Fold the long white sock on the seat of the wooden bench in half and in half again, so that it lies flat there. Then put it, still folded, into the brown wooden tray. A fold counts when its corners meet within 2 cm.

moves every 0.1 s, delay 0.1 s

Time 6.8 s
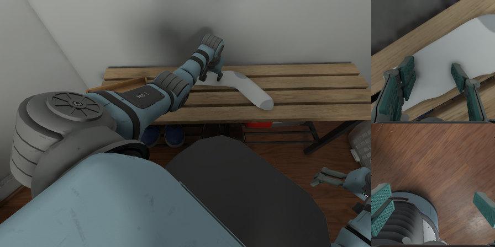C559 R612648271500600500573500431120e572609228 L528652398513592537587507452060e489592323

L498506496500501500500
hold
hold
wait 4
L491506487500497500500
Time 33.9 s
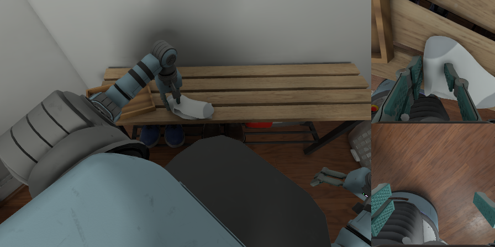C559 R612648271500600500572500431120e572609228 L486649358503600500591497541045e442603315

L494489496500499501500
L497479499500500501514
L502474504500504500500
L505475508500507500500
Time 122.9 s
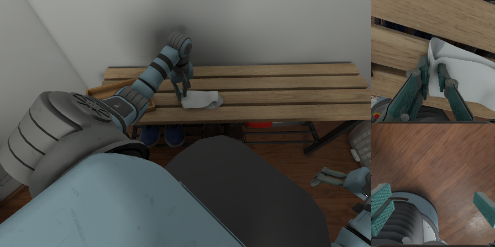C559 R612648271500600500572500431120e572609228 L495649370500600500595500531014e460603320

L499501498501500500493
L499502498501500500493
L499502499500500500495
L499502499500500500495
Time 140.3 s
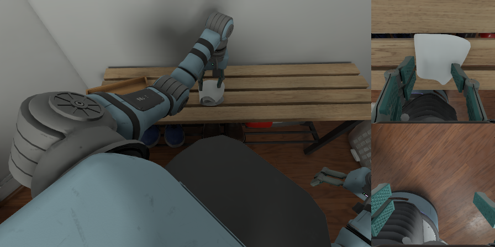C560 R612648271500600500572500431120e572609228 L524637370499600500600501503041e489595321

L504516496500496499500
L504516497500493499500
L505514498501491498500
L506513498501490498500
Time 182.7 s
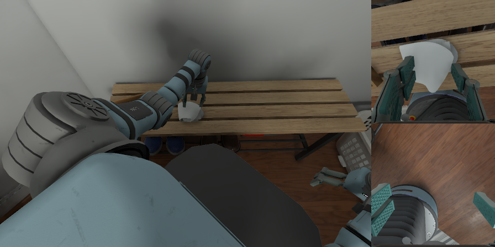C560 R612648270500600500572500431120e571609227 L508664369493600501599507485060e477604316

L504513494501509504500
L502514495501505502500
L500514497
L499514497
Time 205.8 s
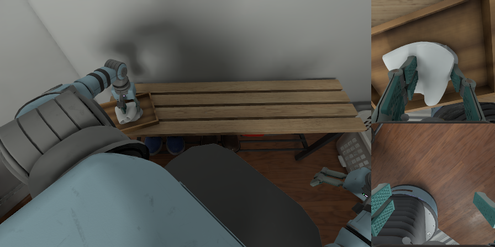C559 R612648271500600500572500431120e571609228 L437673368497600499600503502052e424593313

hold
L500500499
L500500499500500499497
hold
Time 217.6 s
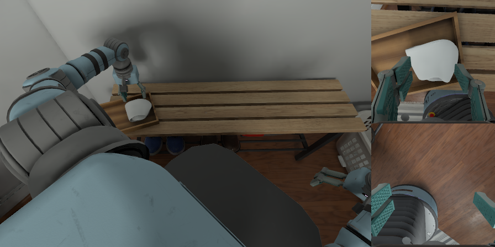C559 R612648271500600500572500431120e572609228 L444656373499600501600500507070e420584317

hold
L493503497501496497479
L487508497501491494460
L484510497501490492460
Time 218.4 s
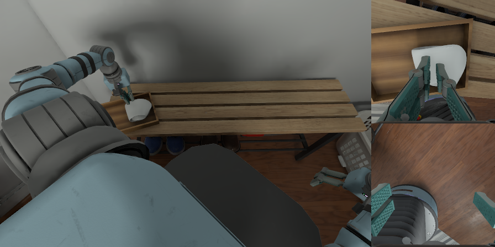C560 R612648270500600500572500431120e572609227 L437661373512599503596488525009e416581315

L493515498501496497500
L496517498
L499518498
L499518497501500501500
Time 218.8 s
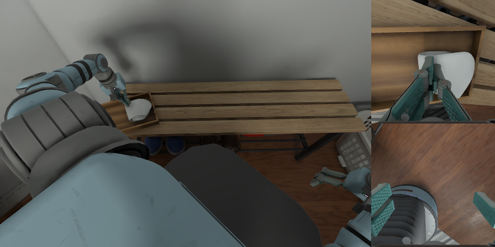C560 R612648270500600500572500431120e572609227 L433668373518598505593482531000e419585314

L499517497
L500511498
L501502498
L500488497
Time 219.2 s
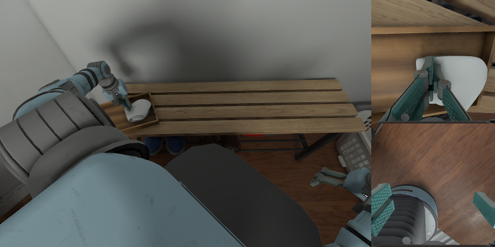C559 R612648270500600500572500431120e571609227 L433675373517598505593482531000e424591314

L500477495
L501478489
L503483482
L505492477
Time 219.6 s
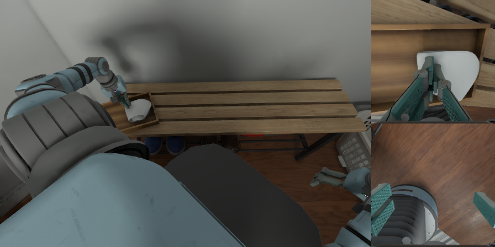C560 R612648270500600500572500431120e572609227 L434668371516599506594483531000e416584313

L506499474
L504508481
L501514490
L500517495
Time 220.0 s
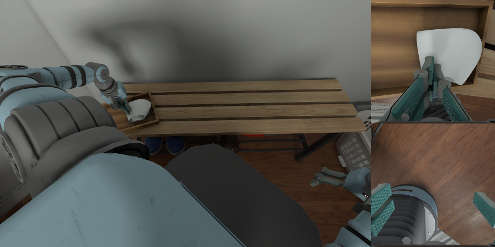C559 R612648270500600500572500431120e571609228 L436668363516599506594483531000e410577310

L500518496
L500512496
L499502497
L499489498
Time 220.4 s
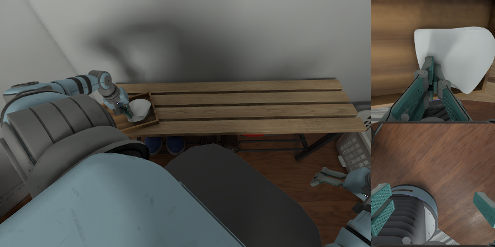C560 R612648270500600500573500431120e571609227 L436675362517598505593482531000e413585308

L499478499500500500510
L498475500
L499476501499500501529
L500480502499501503500
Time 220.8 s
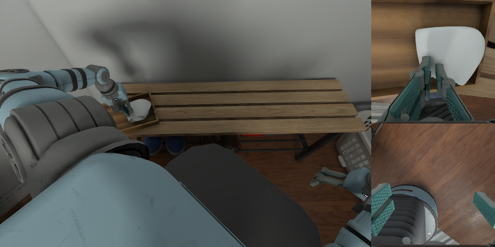C560 R612648270500600500572500431120e572609227 L436667362517598506593482531010e410576310

L501483503499502503532
L501483504498502503500
L501483505498502504532
L500484504499501504500
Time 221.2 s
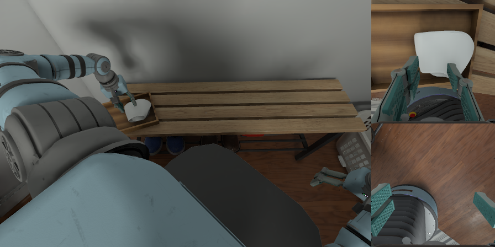C560 R612648270500600500572500431120e571609227 L437660365512599503595488530051e410569315

L500485504499501503532
L500485504499502503500
L501486503500502503500
L500491500500501502500
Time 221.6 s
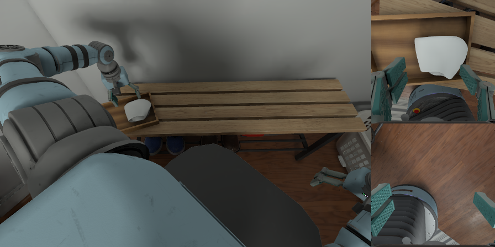C560 R612648270500600500573500431120e571609227 L438654369506600501596494528091e412569317

hold
hold
hold
hold
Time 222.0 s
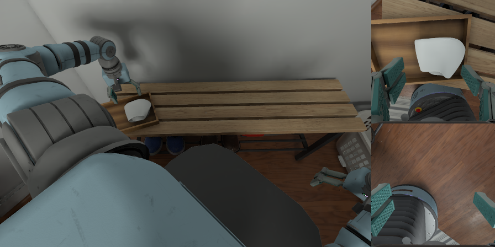C560 R612648270500600500573500431120e571609227 L438652370505600501596495527090e413569317

L497485491495500503510
L495471487489500505520
L494466486488500506500
L494467485488500507514
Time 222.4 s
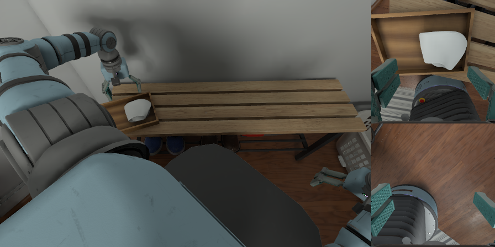C560 R612648270500600500572500431120e571609227 L438644368500600491596503527111e413566319

L494469484488500507500
L494471484489500505500
L495482488493500503500
hold
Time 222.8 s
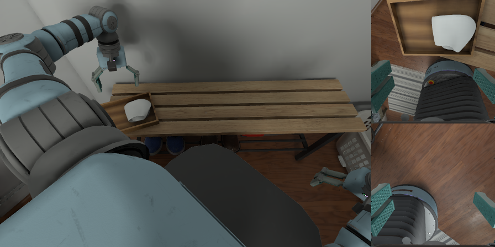C560 R612648270500600500572500431120e571609227 L437632364491597476596515526120e416566321

hold
L497499494499500500500
L497499494
hold
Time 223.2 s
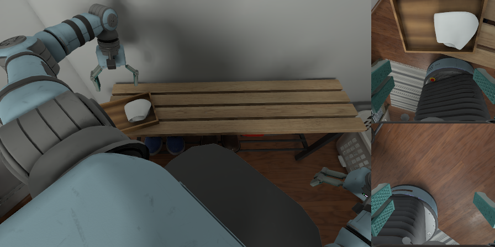C560 R612648270500600500572500431120e571609227 L436631363491596474595516526120e417568322

hold
hold
hold
hold
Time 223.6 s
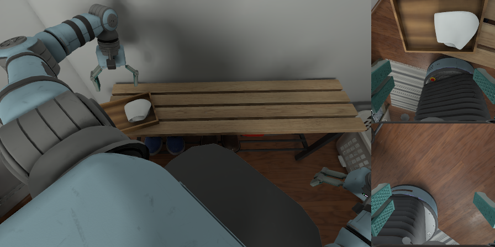C560 R612648270500600500572500431120e571609227 L436631363491596474595516525120e417568322

hold
hold
hold
hold
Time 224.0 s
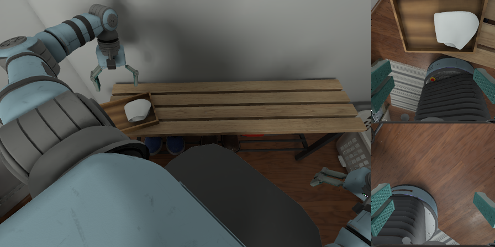C560 R612648270500600500572500431120e571609227 L436631363491596474595516525120e417568322

done
